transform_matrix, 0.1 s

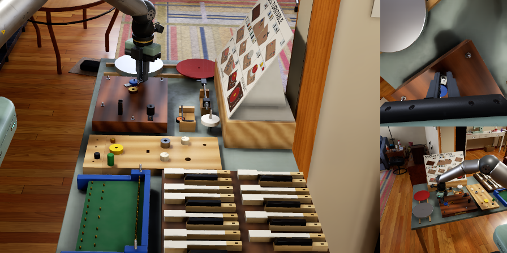R 486 460 825, -1 0 -100, 86 -52 0, 12. Base. Camera 542 -1275 1673, 5 86 -51, 100 -4 5
matrix: 0.516 0.857 -0.006 0.486 0.857 -0.516 -0.003 0.460 -0.006 -0.003 -1.000 0.825; gripper: 0.012
base: 0.000 0.000 0.000

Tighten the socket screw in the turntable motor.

matrix: 0.071 0.997 -0.004 0.483 0.997 -0.071 -0.006 0.462 -0.006 -0.003 -1.000 0.825
